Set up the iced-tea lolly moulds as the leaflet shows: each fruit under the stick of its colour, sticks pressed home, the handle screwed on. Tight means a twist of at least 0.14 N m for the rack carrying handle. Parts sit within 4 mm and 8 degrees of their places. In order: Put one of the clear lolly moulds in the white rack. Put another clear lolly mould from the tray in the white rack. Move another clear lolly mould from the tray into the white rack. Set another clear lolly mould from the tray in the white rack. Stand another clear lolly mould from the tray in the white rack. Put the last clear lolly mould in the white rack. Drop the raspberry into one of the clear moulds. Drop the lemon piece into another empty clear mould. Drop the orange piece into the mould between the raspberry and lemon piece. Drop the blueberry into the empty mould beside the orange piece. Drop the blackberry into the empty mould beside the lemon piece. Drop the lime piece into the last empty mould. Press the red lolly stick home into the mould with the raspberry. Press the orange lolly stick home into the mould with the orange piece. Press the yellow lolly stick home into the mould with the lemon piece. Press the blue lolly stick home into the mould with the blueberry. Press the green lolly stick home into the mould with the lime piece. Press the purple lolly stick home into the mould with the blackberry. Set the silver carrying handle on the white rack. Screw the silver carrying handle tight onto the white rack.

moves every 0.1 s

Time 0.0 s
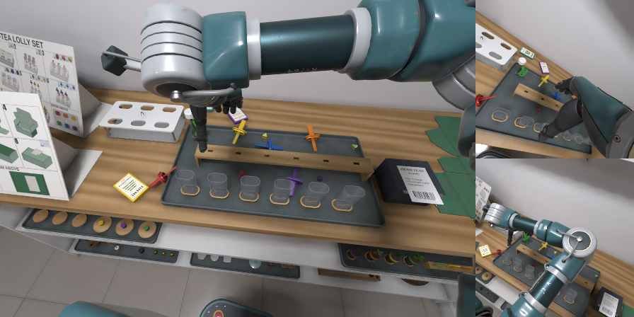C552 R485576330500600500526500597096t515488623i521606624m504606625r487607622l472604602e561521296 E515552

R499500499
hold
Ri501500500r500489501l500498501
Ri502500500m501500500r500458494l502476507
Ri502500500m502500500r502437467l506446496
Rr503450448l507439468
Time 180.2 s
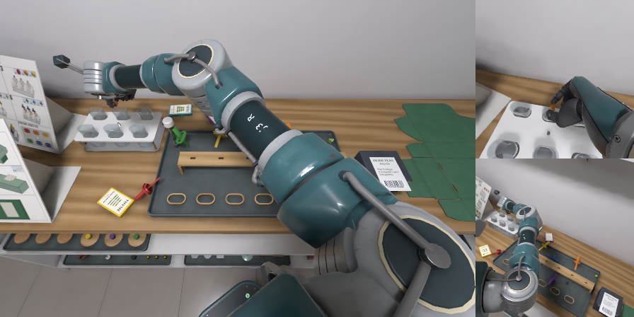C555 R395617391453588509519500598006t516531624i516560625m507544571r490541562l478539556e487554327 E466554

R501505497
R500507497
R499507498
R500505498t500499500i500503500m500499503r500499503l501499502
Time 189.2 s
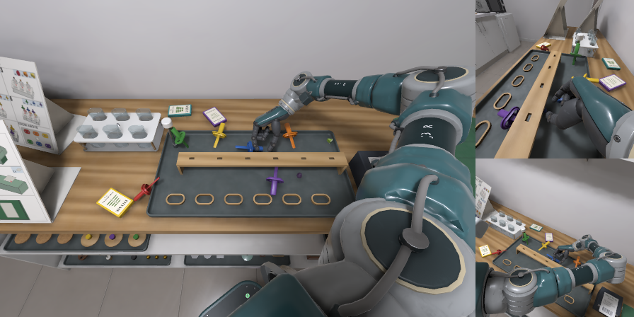C555 R519635355492583444401497510013t515527624i515566625m506543574r490540566l478539560e583559320 E466554

hold
hold
hold
R499499499
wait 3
R499501498
R499503497
R498505495
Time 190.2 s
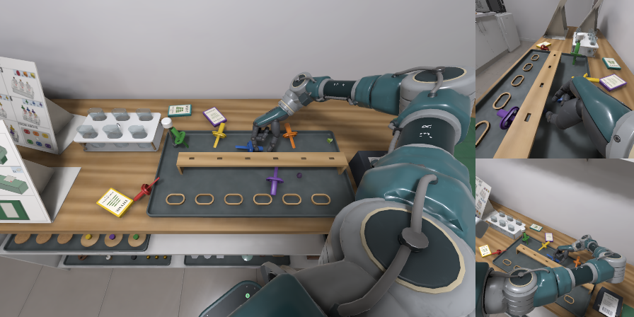C555 R519636355492583444401497510013t515527624i515566625m506543574r490540566l478539560e583559320 E466554

R498506493
R499507493
R500506494
R500505496
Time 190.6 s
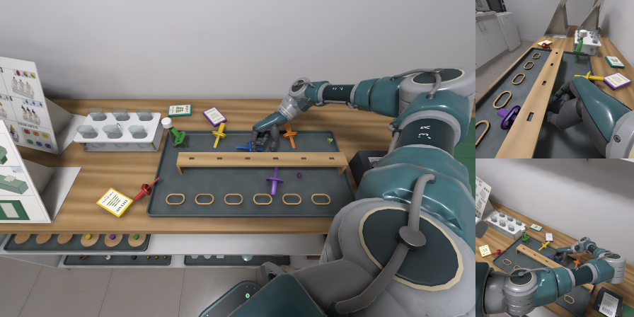C555 R518639353492583444401497510013t515527624i515566625m506543574r490540566l478539560e583560320 E466554

R499503497
R499502498
hold
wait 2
R500500497
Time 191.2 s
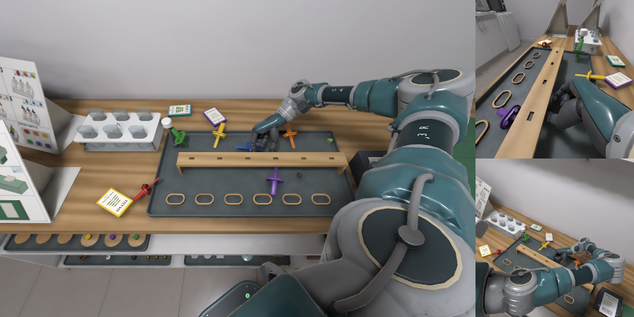C555 R518640353492583444401497510013t515527624i515566625m506543574r490540566l478539560e583560320 E466554

R500501496
R499503495
R499505494
R499506494
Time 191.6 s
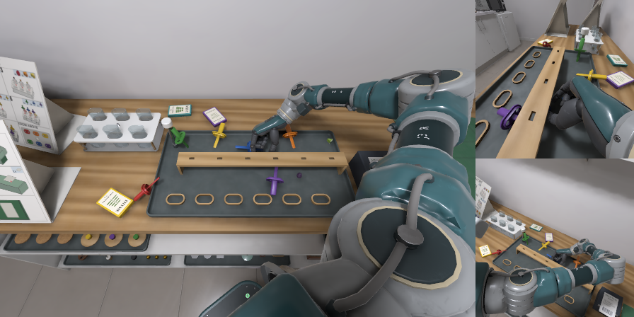C555 R518641351492583444401497510013t515527624i515566625m506543574r490540566l478539560e583561320 E466554

R499506494
R498506494
R498506493
R499505494
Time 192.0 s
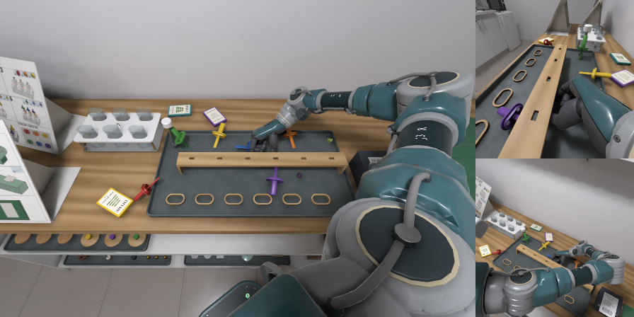C555 R518644350492583444401497510013t515527624i515566625m506543574r490540566l478539560e583561320 E466554

R500503496
R500502498
hold
hold
hold
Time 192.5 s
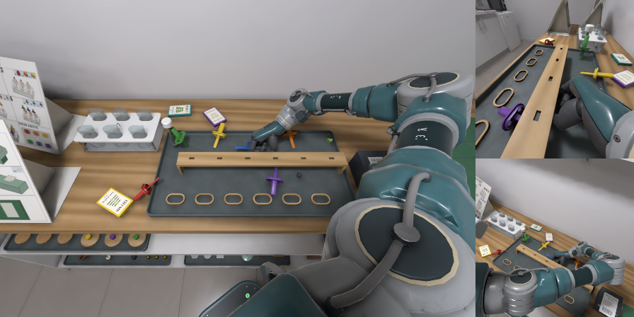C555 R517645349491583445401496510013t515527624i515566625m506543574r490540566l478539560e583562320 E466554

R500502500t500500501
hold
R500503500m501501500
hold
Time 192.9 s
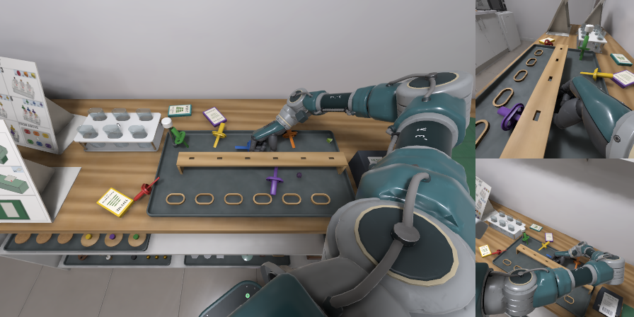C554 R517645349491583445401496510013t515527625i515566625m506543574r490540566l478539560e583562321 E466554

R501503499t500500499
hold
R501504500
hold
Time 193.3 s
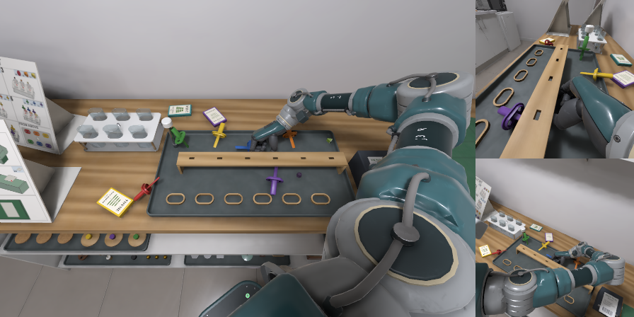C554 R518645350491583445401495510013t515527624i515567625m506544574r490540566l478539560e583562321 E466554

hold
R499502499
R499501498m500500501
hold
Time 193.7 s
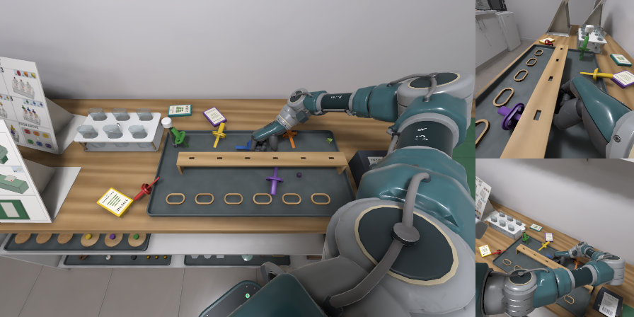C554 R518644349491583445401496510013t515527624i515567625m507544574r490540566l478539560e583562320 E466554

R500501499
Rm500501501
Rt500501501
hold
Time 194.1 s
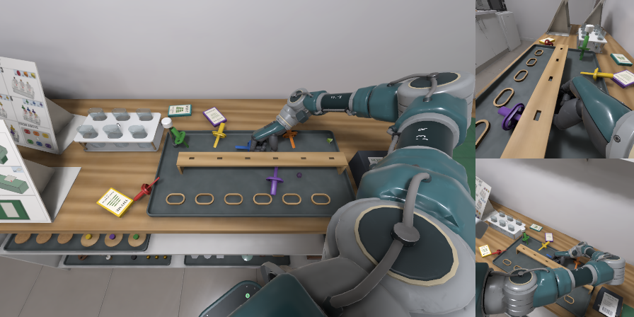C555 R518644349491583445401496510013t515527624i515567625m506544575r490540566l478539560e583562320 E466554

hold
hold
R501501499
R502501499
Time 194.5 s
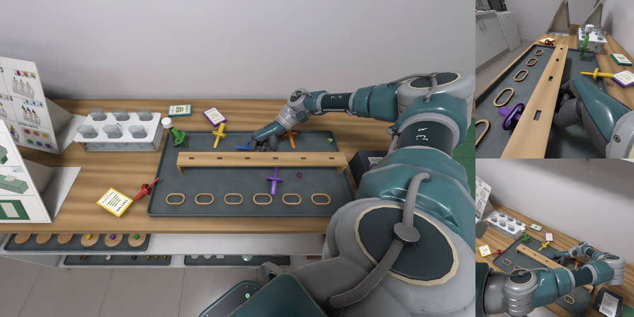C555 R518644349491583445401496510013t515528625i515567625m506544575r490540566l478539560e583562320 E466554

Rt500500499
R502500499
hold
R501501499
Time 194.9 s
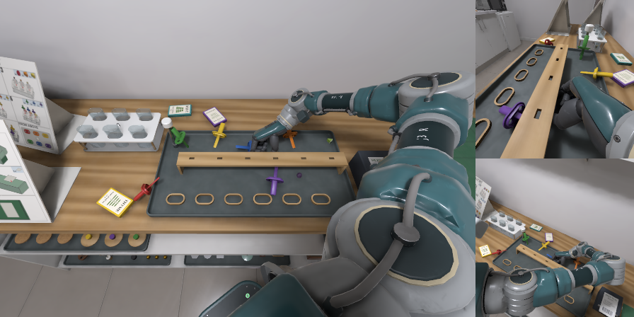C555 R518644349491583445401496510013t515528624i515567625m506544575r490540566l478539560e584561320 E466554

Rm500499499
R501502499
hold
hold
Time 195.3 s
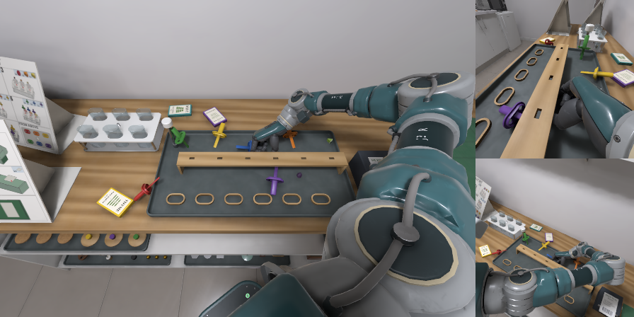C555 R518645349491583445401496510012t515528624i515567625m506543574r490540566l478539560e584562320 E466554

hold
Rt500504500i500497500
hold
Ri500497500
Rt500503500i500496500
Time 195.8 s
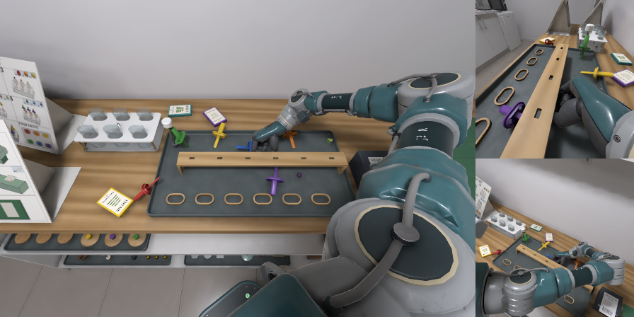C555 R518645349491583445401496510007t515531624i515564625m506543574r490540566l478539560e583562320 E466554

Rt500503500
Rt500503500i500496500
Rt500503500i500496500
Rt500503500i500496500
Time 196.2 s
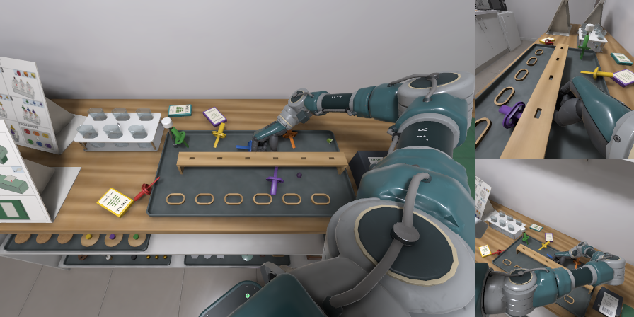C555 R518645349491583445401496510002t515534624i516560625m506543574r490540566l478539560e584562320 E466554

Rt500499500i500499500
Rt500504498i501496498m500500498r500500498l500500499
Rt500505498i501495498m500500497r500500497l501500497
Rt501506499m500500497r500500497
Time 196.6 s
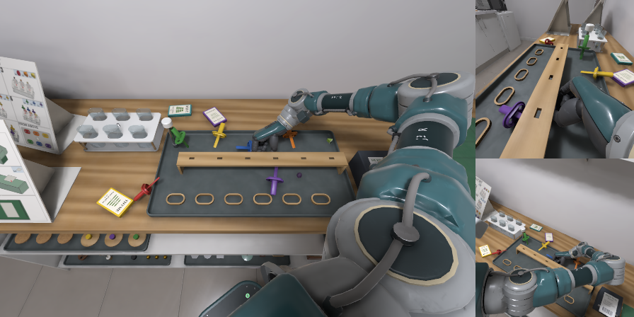C555 R519645349491583445401496510001t515535624i516559625m506543572r490540564l479539558e583562320 E466554

Rm500500497r500500497l501501497
Rt500505499m500500497r500500497
R500499499m500500497l500501498
R499497500m500500497r500501498l500501498
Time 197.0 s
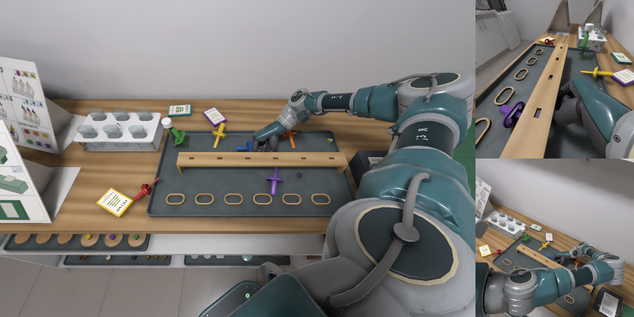C555 R519645349492583444401497510001t515535624i516559625m506544569r490540561l479540555e583562320 E466554

R499493501
R500490504t500503499i500497499
R501489505i500499500
R501489506m500500501l500500501
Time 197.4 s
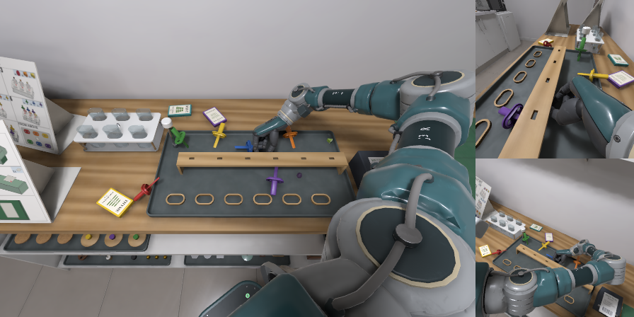C555 R519641351492583444401497510000t515539623i516555624m506544567r490541560l479541554e584561320 E466554

R501489505t500498501i500502501m500500507r500499506l500498506
R501489505t500500501i500500501
R501489505t500501501i500499501l500499504
R501489505t500503501i500497501
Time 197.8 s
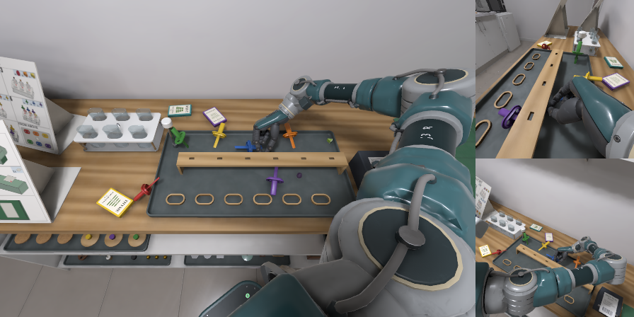C555 R519637354492583444401497510000t515539624i516556625m506544574r491540566l479539560e584560320 E466554

R501491504t500504500i500496500
R501494503t500504500i501495500
R500496501t500504498i501494498r500500499l500500499
Rt500506498i501493498m500500497r500500497l501500497
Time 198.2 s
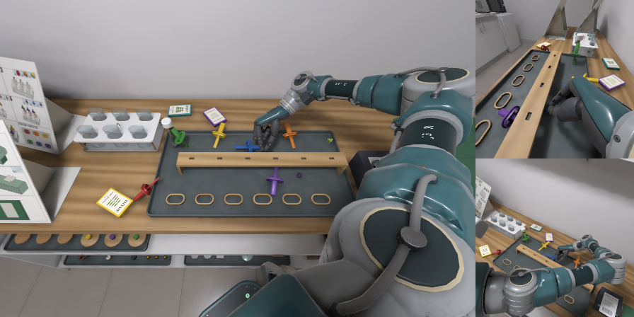C555 R520635355492583444401497510000t515541624i517552626m506544574r491540565l479539559e583559320 E466554

Rt501507498i501493498
Rm500500497r500500497l501500497
Rt501506498m500500497
R500500498501500500500t500504498i500496498m500500498
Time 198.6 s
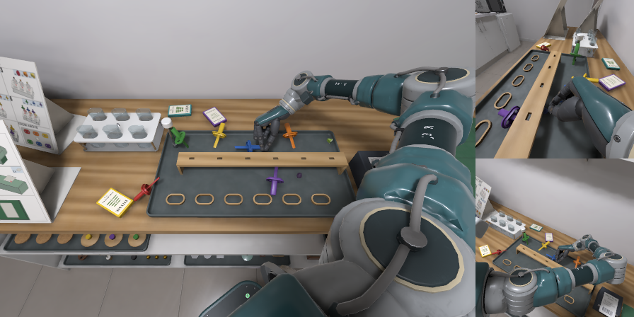C555 R520635355492583444401497510000t515541624i517552626m506544569r491540562l479539556e583559320 E466554

R499502498502500500500t500497500i499504500m500500501r499500501l500500501
R498503497503500500500t500490500i498512500m500500504r499501503l500500502
R498504496504500499500t500488500i498514500m500500505r500501504
R498505496505500499500i499510500m500500502r500500502l500500502
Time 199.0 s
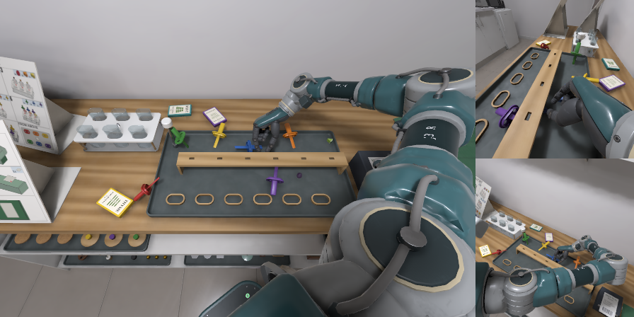C555 R519636355492585448401497510007t515531624i515563626m506544574r490540565l479539558e584559319 E466554

R498505495505499499500m500500501r500500502l500500502
R498505495504499499500i500501500
R499504496503500499500
R500503496
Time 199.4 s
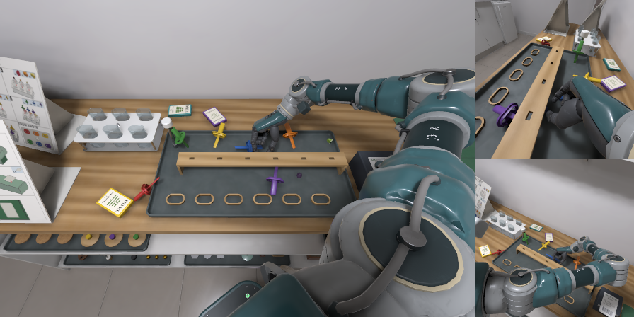C555 R519639354494588453400498509011t515529624i515565625m506544574r490540566l479539559e585559318 E466554

R500502496501500500500
R500502496
R500503496
R500504495
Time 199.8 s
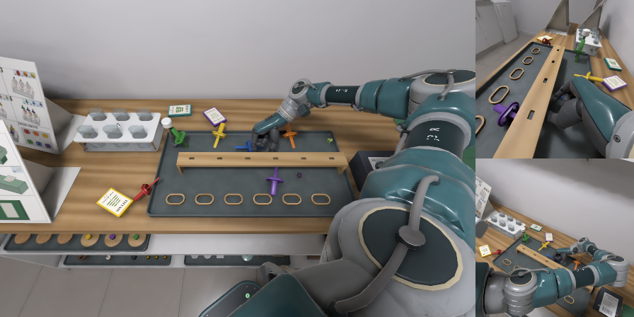C555 R519640353494588453400498509011t515528624i515565625m506544574r490540566l479539559e586559318 E466554

R500504495
R499504495
R499504495
R499505495
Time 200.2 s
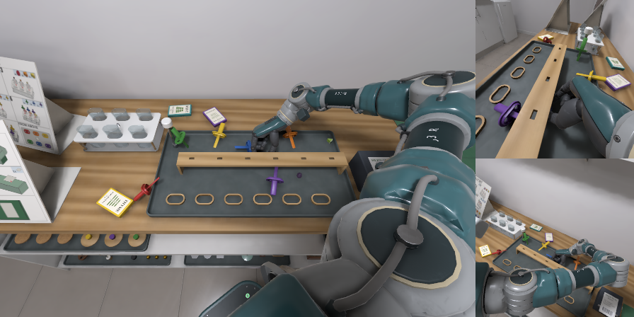C555 R518642351494588453400498509011t515528624i515565625m506544574r490540566l479539559e586560318 E466554

R499505495
R499505496
R499505496
R499505496
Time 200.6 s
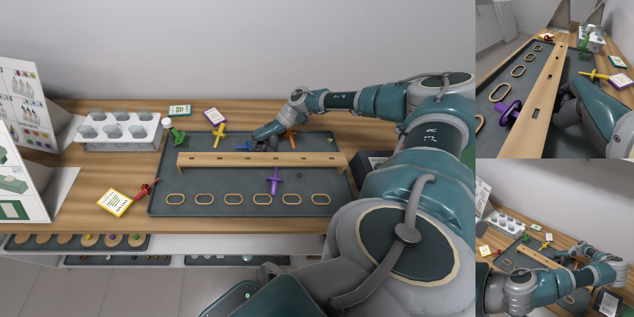C555 R518645350494588453400498509011t515528624i515565625m506544574r490540566l479539559e586560318 E466554

R499504496e498498502
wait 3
R500502498
hold
R500502498t499499501
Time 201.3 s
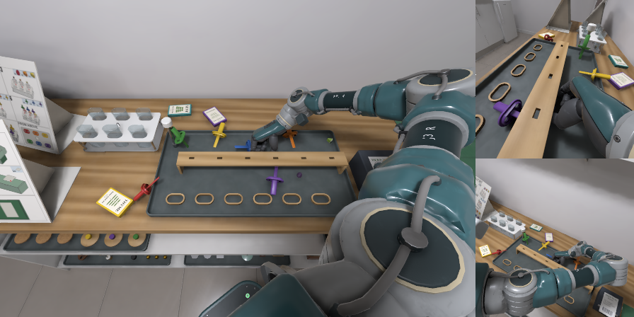C555 R518645350494588453400498509011t516529624i515565625m506544574r490540566l479539559e585559319 E466554

hold
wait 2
Rt498502500i500497500
Rt498505500i500495500
Rt499505500i501495500
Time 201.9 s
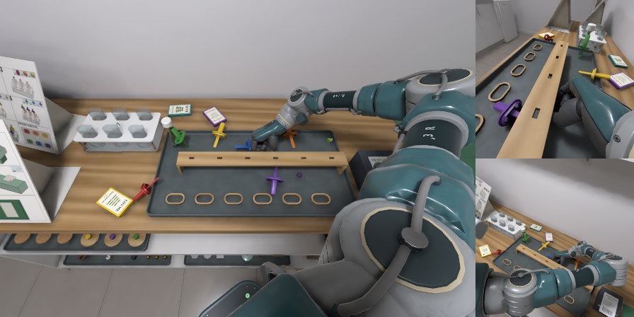C555 R518645351494588453400498509008t516530625i515562626m506544574r490540566l479539559e585559319 E466554

Rt499506500i501494500
Rt499507499i501495500
Rt498507499i500494500
Rt498506498i500496498r500500499
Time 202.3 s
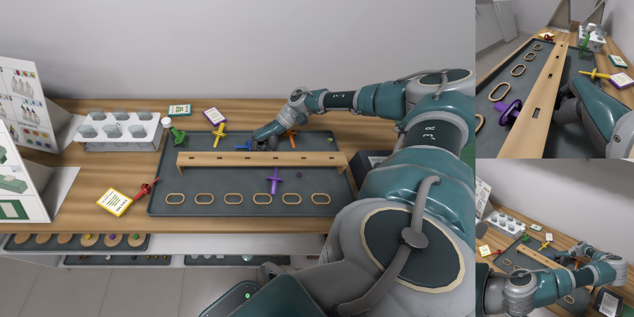C555 R518645350494588453400498509003t517533625i516558627m506544574r490540566l479539559e585559319 E466554

Rt499508497i501494497m500500497r500500497l500500498
Rl501500497
Rt498507498m500500497r500500497
Rm500500497r500500497l501500497
